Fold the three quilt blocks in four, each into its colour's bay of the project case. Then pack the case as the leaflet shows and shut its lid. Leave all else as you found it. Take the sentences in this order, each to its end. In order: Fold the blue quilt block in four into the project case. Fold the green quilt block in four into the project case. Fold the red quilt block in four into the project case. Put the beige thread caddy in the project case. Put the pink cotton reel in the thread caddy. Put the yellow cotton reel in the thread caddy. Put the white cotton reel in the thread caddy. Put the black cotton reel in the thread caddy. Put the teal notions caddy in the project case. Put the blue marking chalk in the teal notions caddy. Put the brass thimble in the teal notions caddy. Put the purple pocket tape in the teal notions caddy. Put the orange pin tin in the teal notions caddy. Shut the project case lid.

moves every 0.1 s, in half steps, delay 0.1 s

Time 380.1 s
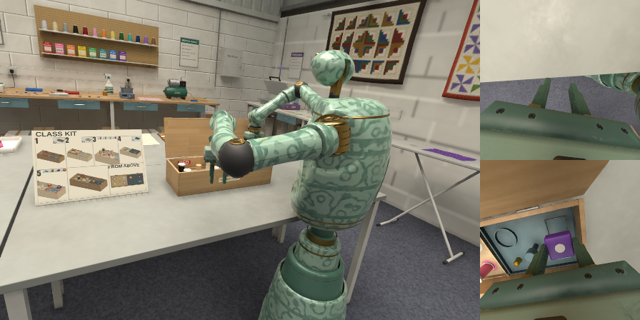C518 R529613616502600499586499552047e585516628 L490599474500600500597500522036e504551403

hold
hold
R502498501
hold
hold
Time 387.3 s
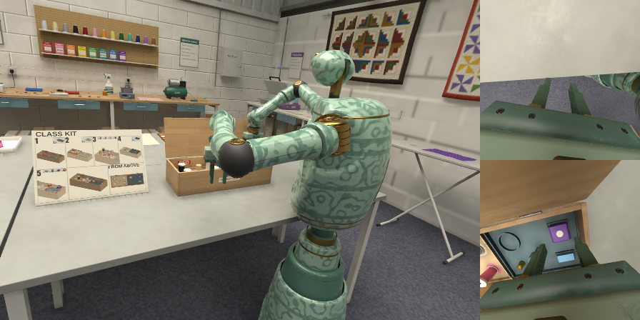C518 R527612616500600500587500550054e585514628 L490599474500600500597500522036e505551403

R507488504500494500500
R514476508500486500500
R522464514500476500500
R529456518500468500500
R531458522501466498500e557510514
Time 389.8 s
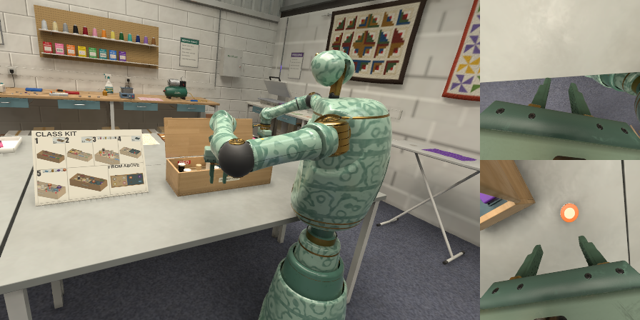C518 R546614658501600500463501593071e609528634 L490599474500600500597500522036e504551403

R464556524501480503497
R462554512502488501500
R467546500502492501500
R479528496
hold
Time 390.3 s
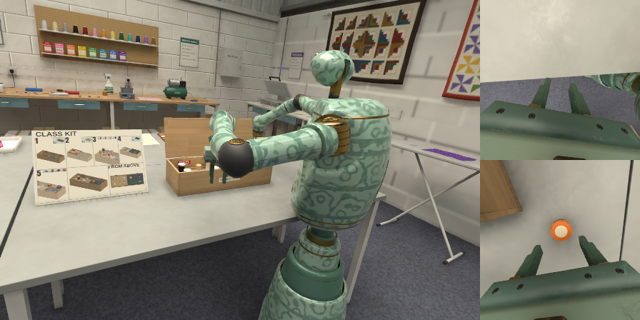C518 R538628662501600500450500586072e591532633 L490599474500600500597500522036e504551403

R500500500
hold
hold
hold
R500508500
R500516500500500500497
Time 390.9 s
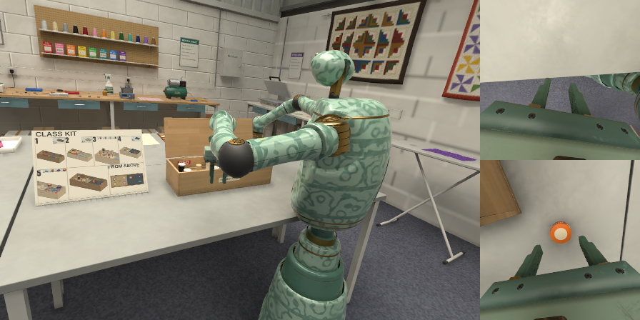C518 R537628662500600500450500587072e590533633 L490599474500600500597500522036e504551403

R497528501500500500507e477510495
R497538498499500502500e454500487
R496542495
R498532499
R501514503e444488477
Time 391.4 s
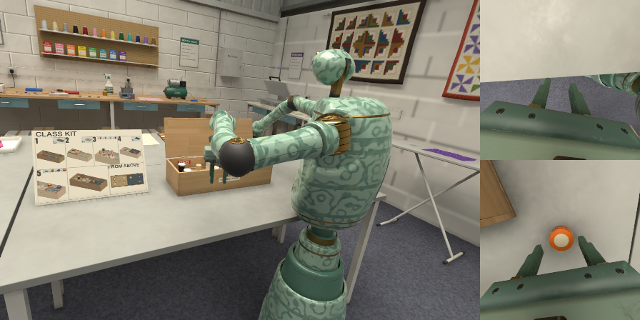C518 R537637662500600499450501586069e580533630 L490599474500600500597500522036e505551403

R500500504502500501503
hold
R501498498500500500495
hold
hold
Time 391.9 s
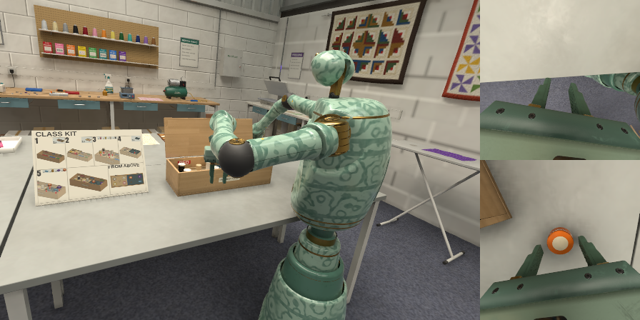C518 R536639662499600500450500586067e573531627 L490599474500600500597500522036e504551403

hold
hold
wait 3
R503498502
R508498503500502500500 B500500502
R511500505 B500500505
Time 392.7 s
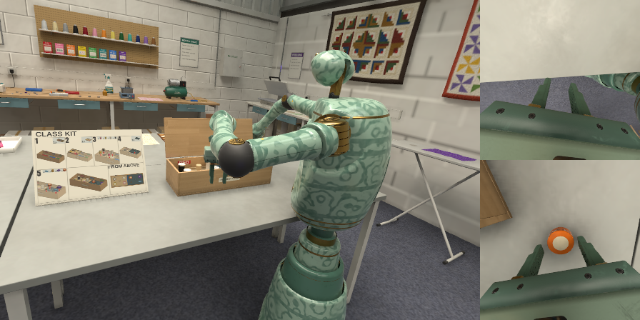C518 R537639662499600500450500587067e573531627 L490599474500600500597500522036e505551403

R517500506500504500500 B500500507
R523498508500504500500 B500500509
R530498510500504500500 B500500512
R533498512500506500500 B500500514
R539500514500506500500 B500500515
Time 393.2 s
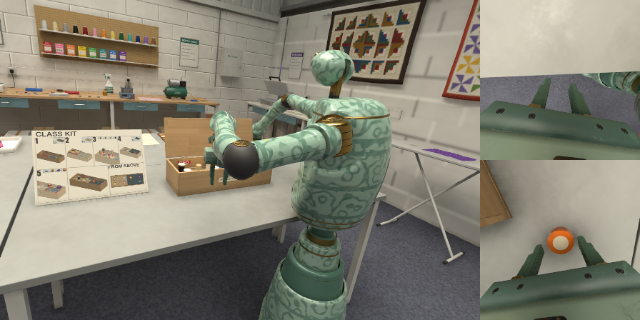C518 R537639662499600500450500587067e573531628 L491599470500600500597500526036e507551400

R540500515500506500500 B500500517
R545498517500508500500 B500500519
R549498518500510500500e526490509 B500500521
R551498518500508500500 B500500522
R554500521500508500500 B500500523
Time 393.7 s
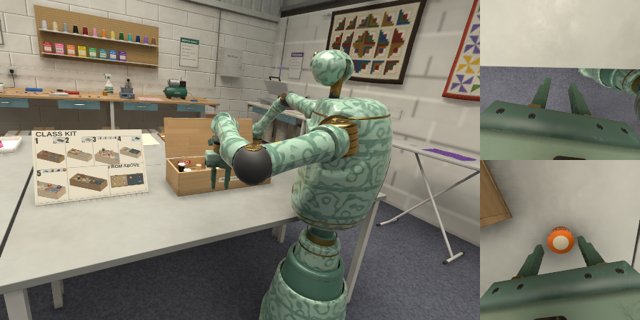C518 R537639662499600500450500587067e572529629 L493599462500600500595500532036e514551394

R557500522500510500500 B500500523
R557500521500510500500 B500500524
R557498520501510498500 B500500524
R557498521501510499500 B500500524
R556500522500510500500e532496510 B500500524
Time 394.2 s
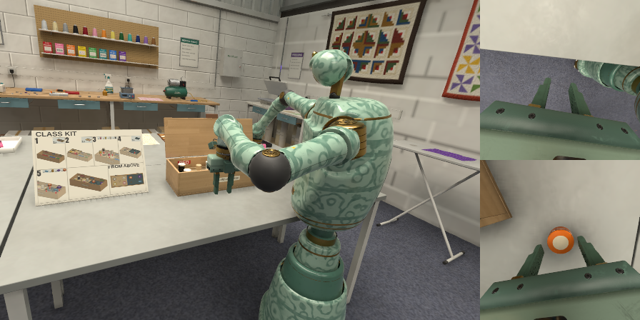C518 R537639662499600500450499587067e570528630 L496599453500600500591500541036e523551387

R556500520500508500500 B500500523
R554500519500508500500 B500500522
R549500519500508500500 B500500522
R548500518500508500500 B500500521
R545500516500508500500 B500500519
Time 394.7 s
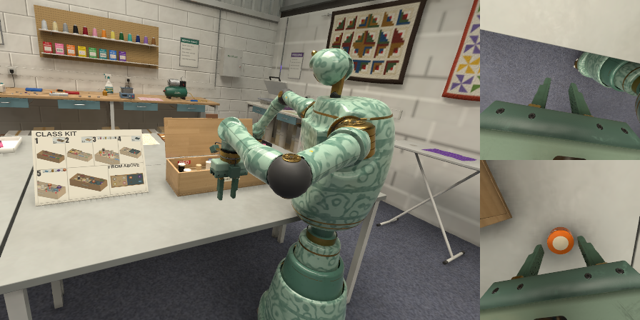C518 R536639662499600500450499587067e568527629 L500600444500600500588500548036e533551380

R540500515501506499500 B500500517
R536498514502506499500 B500500515
R530498511500506500500e510496502 B500500513
R526500510 B500500511
R522500508500504500500 B500500509
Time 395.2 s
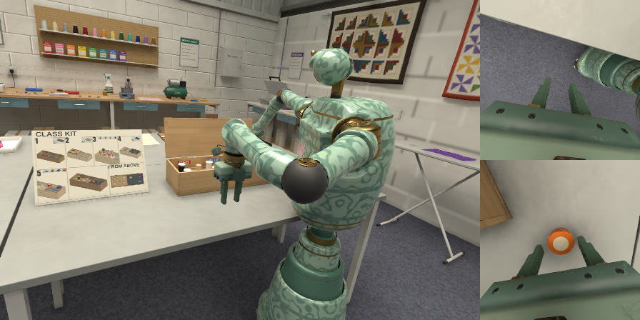C518 R536639662499600500450499587067e565526629 L503600438500600500585500553036e540551376

R515498506 B500500506
R510498503 B500500504
R504500502
hold
hold
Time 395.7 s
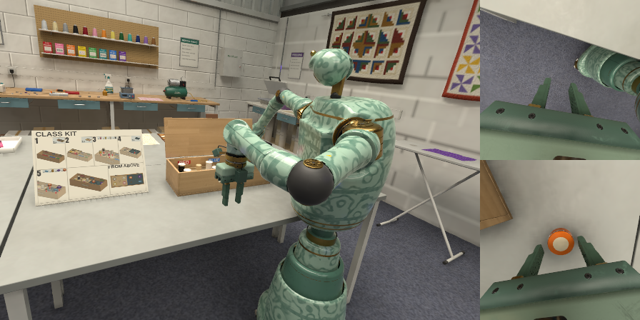C518 R536639662499600500450499586067e564526628 L504599436500600500584500555036e542551375

hold
R500506500
R500512500500500500495
R498512501e509516505
R498510501e512516506
hold
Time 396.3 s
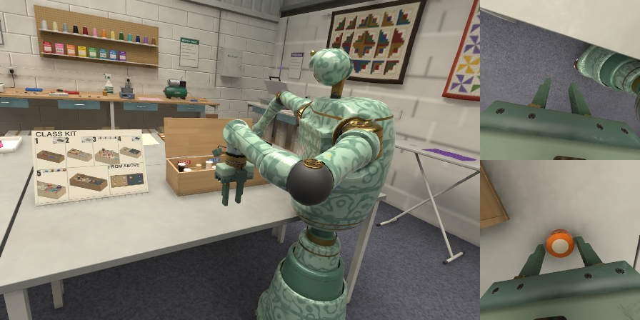C518 R536641662499600500450499586062e565528629 L504599436500600500584500554036e542551375

hold
hold
R502500499500500500482
hold
hold
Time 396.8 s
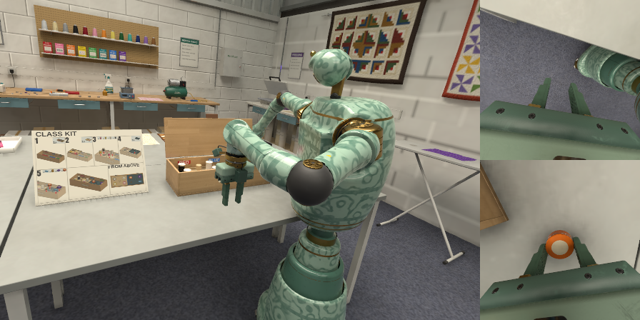C518 R536641662499600500450499586050e566529629 L504599436500600500584500554036e542551375

R500500500
R500500500500500500492
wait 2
R502480499
R504458499e510464497
R511434501e522448496
R522420498499504498500e532438493
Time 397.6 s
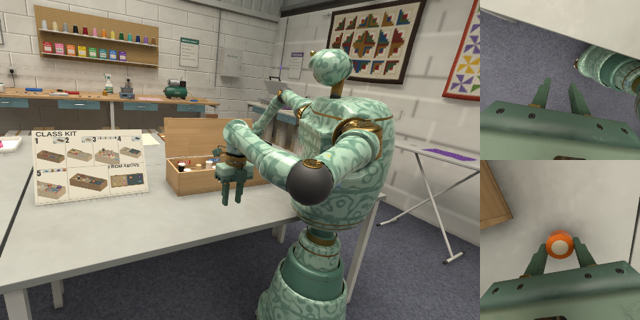C518 R536636662499600500450499586050e567525629 L504599436500600500584500555036e542551375

R537416492499508498500e543428487
R548418483499512498500e552426482
R548430470499518498500e550432479
R542440460499522498500e544438476
R536450449499528498500e539442472
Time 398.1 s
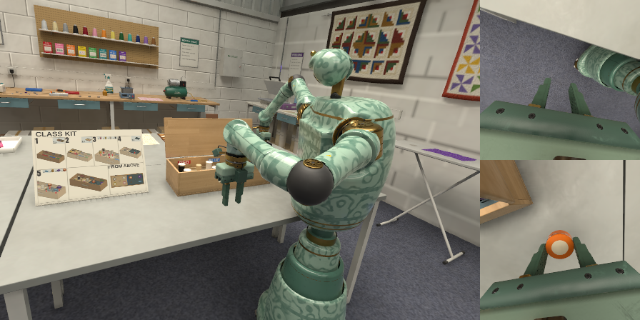C518 R546615657499600500460499592050e578506625 L504599436500600500584500555036e542551375

R533454444499532498500e535446470
R531460443499534498500e534452469
R528466445499534498500e532458470
R522474453497534500500e524468476
R515480461498534501500e514474479
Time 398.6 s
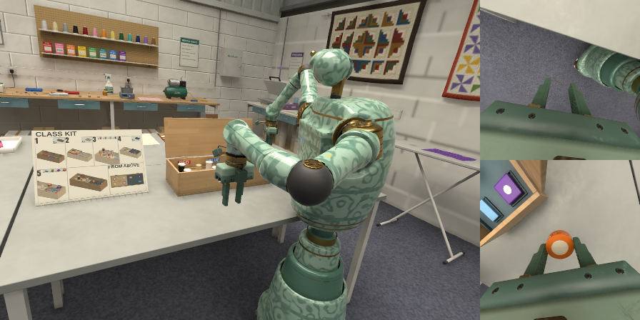C518 R554605643500600501488499599050e588493617 L504599436500600500584500554036e542551375

R503486462500536500500e506478482
R495488461500536500500e499482486
R487488460499534498500e490484487
R478490456499532498500e485486487
R470492455500534500500e481490489
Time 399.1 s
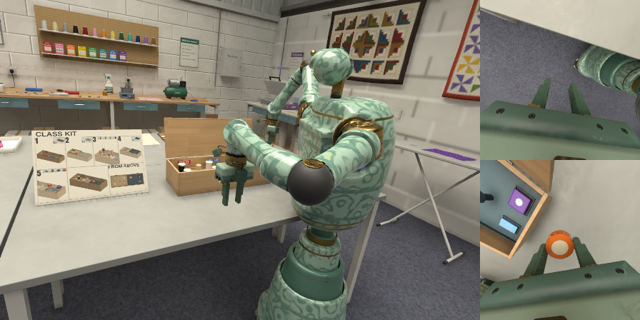C518 R554601633500600500521500598050e588486612 L504599436500600500584500555036e542551375

R464494454498534501500e481492492
R458496456498534501500e479498499
R452498458500534500500e477502503
R448498459500534500500e472506504
R442500459498532501500e469510506
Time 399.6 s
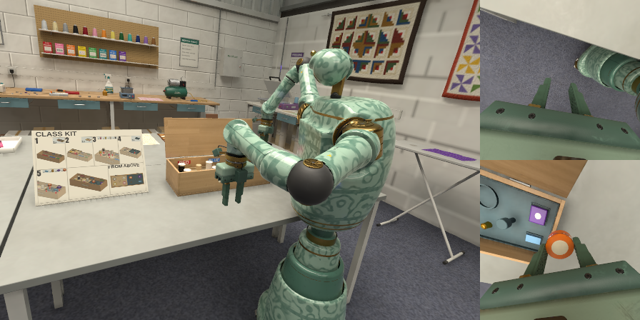C518 R543600621501600501550499587050e582485610 L504599436500600500584500554036e542551375

R432500454498530501500e466518511
R422502452500530503500e459524516
R418504450501532502500e443522509
R417506448498532501500e437524503
R415506449498528501500e431524496
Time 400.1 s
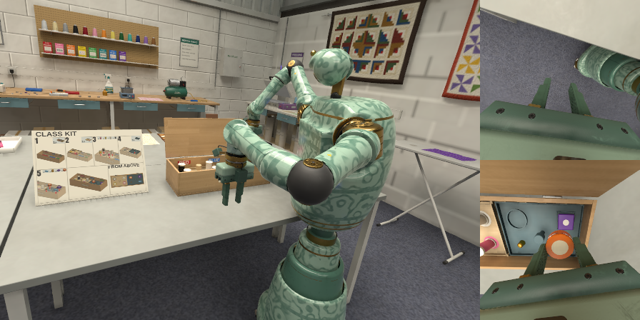C518 R523601609501600501573499569050e570489612 L504599436500600500584500555036e542551375

R414510451500524503500e429528494
R414514455500522503500e430532491
R417522465498520501500e434540493
R433536479498512501500e443550501
R451550492500508503500e451550502
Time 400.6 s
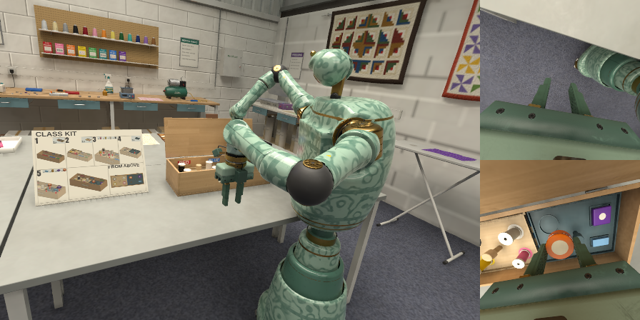C518 R501606597501600500585499552050e551497610 L504600436500600500584500554036e542551375

R470554503
R484550505
R494530505
hold
hold
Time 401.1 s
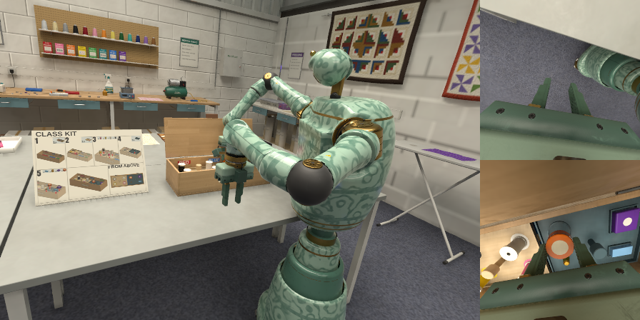C518 R495617597500600500586500550050e541508610 L504599436500600500584500554036e542551375

hold
R498514501
R497528502
R498534504
R500532503
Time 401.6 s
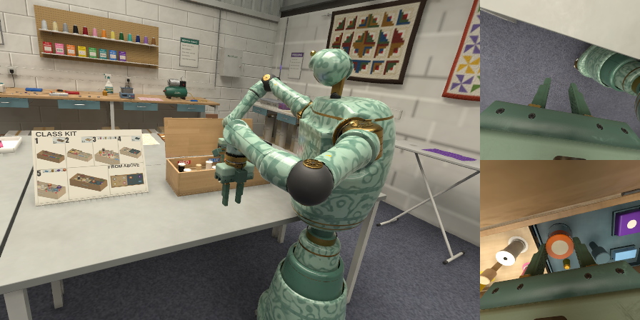C518 R495621598500600500586500550050e539510610 L504600436500600500584500555036e542551375

R501528502
R501520502
R500510500
R500502500
hold
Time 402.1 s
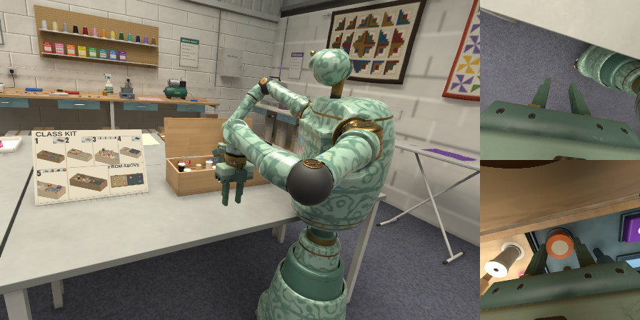C518 R494627598500600500586500550050e537514610 L504599436500600500584500554036e542551375

hold
hold
R502502499
R502504499
R500498500
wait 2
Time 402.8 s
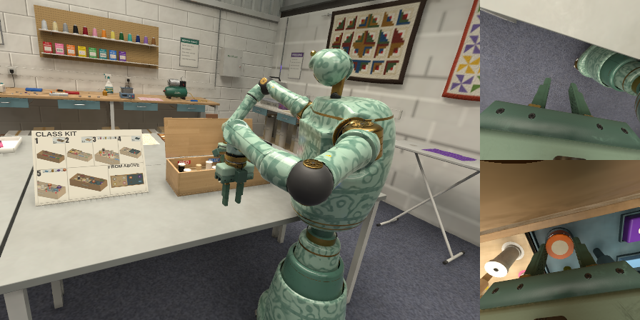C518 R494627598500600500586500550050e536514610 L504600436500600500584500555036e542551375

R502500499
hold
hold
hold
R502498499
R502498496
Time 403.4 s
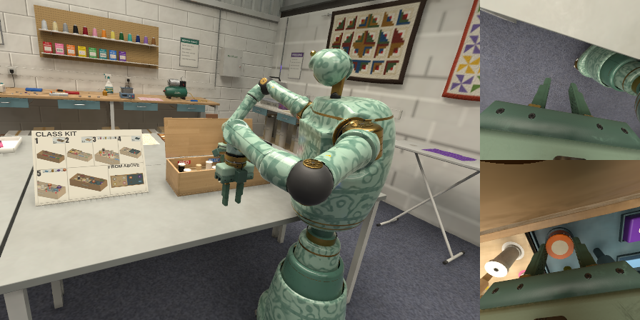C518 R494627598500600500586500550050e536514610 L504599436500600500584500554036e542551375

R502500496
R502502499
R503504500
R503504500
R502504499
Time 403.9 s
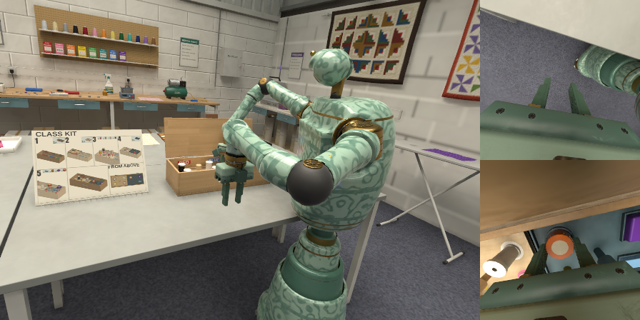C518 R495627598500600500586500550050e536514609 L504599436500600500584500554036e542551375

R500504500
R500504500
R500504500
R502504499
R503506500
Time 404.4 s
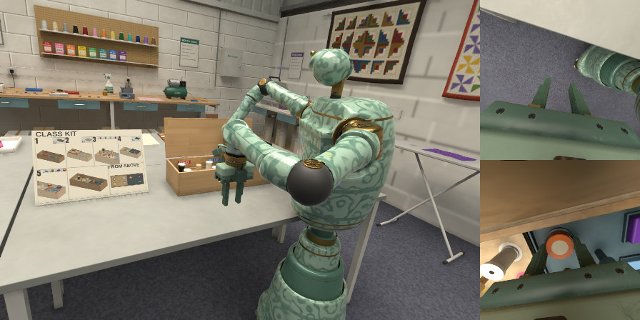C518 R495629598500600500586500550050e535515609 L504599436500600500584500554036e542551375

hold
R500498500
hold
hold
hold
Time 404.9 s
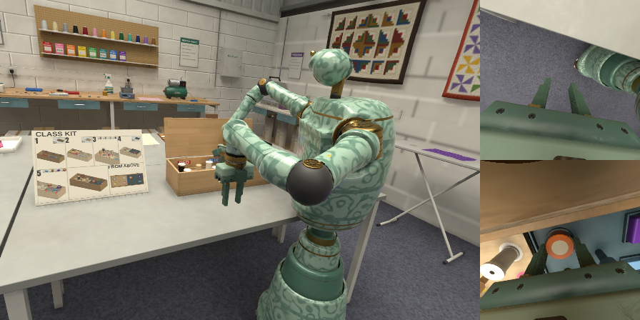C518 R495629598500600500586500550050e535515609 L504599436500600500584500554036e542551375

hold
hold
R503500500500500500514
R503500500500500500510
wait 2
R500492500
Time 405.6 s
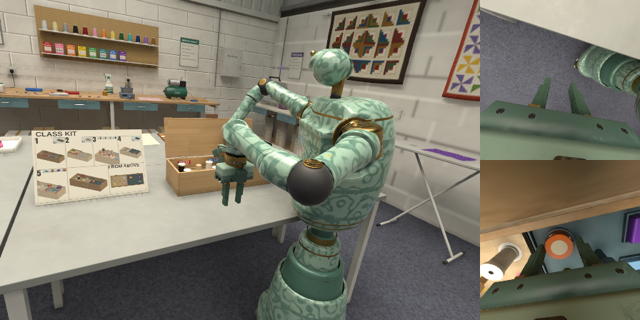C518 R495629598500600500586500550060e535515609 L504599436500600500584500554036e542551375

R502474499
R502450499
R503428500
R503416500500496500500
R503418500499484498500
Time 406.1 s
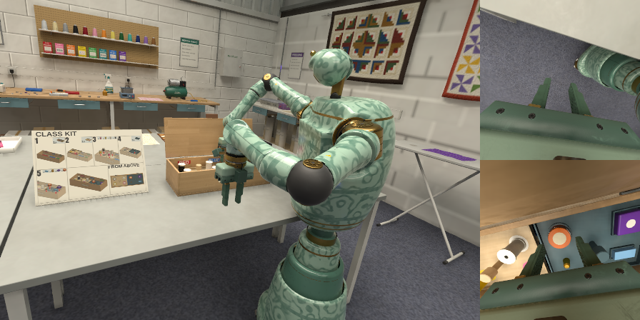C518 R495617598499600500586501551060e540509610 L504599436500600500584500554036e542551375

R502426503500474497500
R505434504502468499500
R506438505502466499500
R508442507500466497500
R509446508499466498500
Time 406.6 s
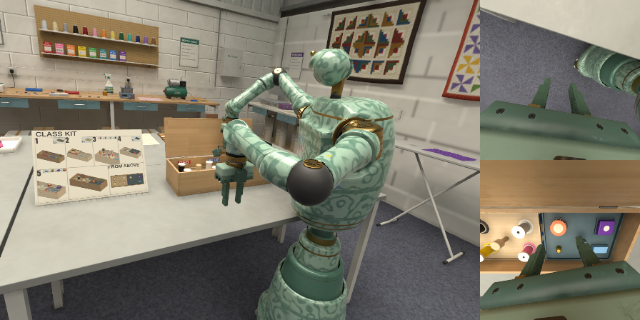C518 R496598599500600501571500571060e552501614 L504599436500600500584500555036e542551375

R510450510500466500500
R512450509502466499500
R510450510502468499500
R509452511500468500500
R508456514500466500500
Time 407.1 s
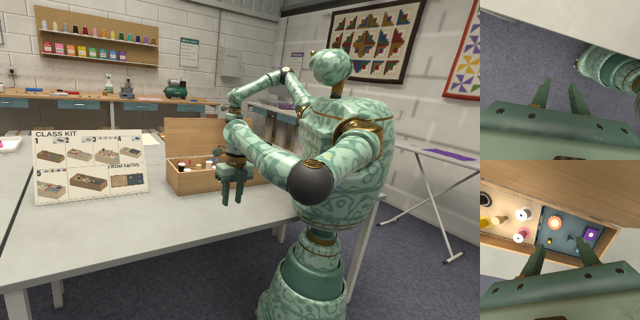C518 R498585601500600500545500589060e561499617 L504599436500600500584500555036e542551375

R509458515500466500500
R511458517502466499500
R509460515500470497500
R508470514500476497500
R507482509500482500500
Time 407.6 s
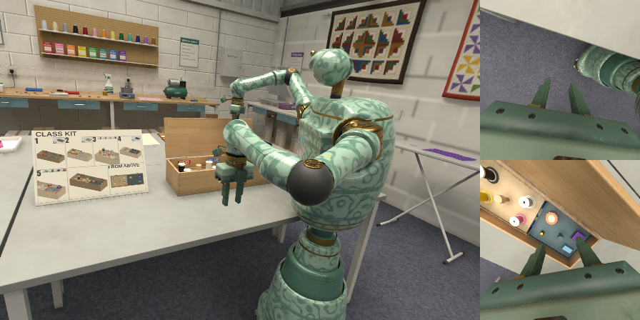C518 R500574605500600500517500599060e569500619 L504599436500600500584500555036e542551375

R504492505
hold
hold
hold
B498503504
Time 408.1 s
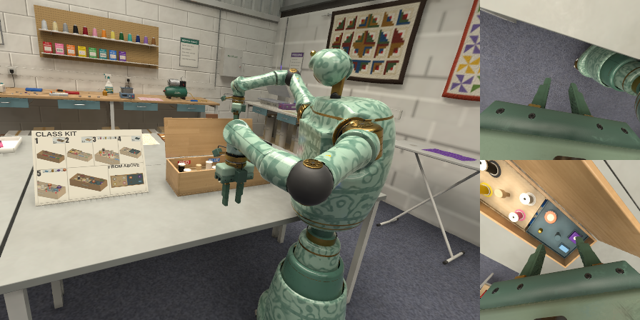C518 R501572606500600500511500599060e570500620 L504599436500600500584500555036e542551375

R503498500 B493511512
B487520521
B481528530
B477534537
B475536540
